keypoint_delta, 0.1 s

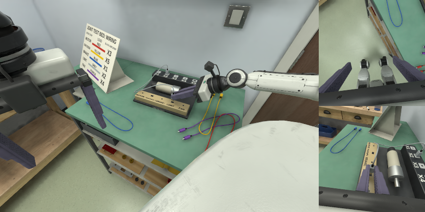R 73 402 488, -74 57 35, 42 0 91, 13. L -188 245 156, 0 100 0, 76 0 65, 128. Base. Head -40 44. Camera 490, 0 69 72, 100 0 0

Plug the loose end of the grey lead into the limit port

R500502500506500512494500488 L500500500 B500500500
